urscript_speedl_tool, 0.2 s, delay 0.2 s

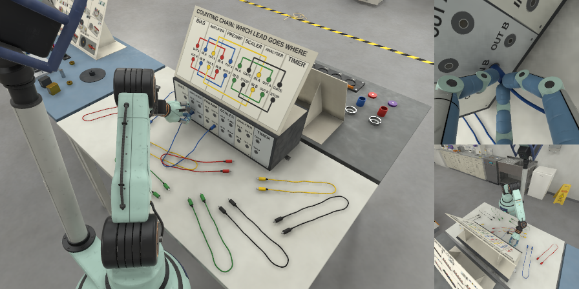R -129 861 1010, 52 66 55, -44 75 -48, 8, tips 0 -19 146, 7 -1 141, -9 0 143. Base. Camera 925, 0 72 69, 100 0 0

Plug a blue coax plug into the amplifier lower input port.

speedl(in_tool([0.000, 0.000, 0.000, 0.00, 0.00, 0.00]), a=5)
rq_move(242)
set_thumb([0.000, 0.000, 0.000])
set_index([0.000, 0.000, 0.000])
set_middle([-0.002, 0.005, 0.003])
set_base([0.000, 0.000, 0.00])
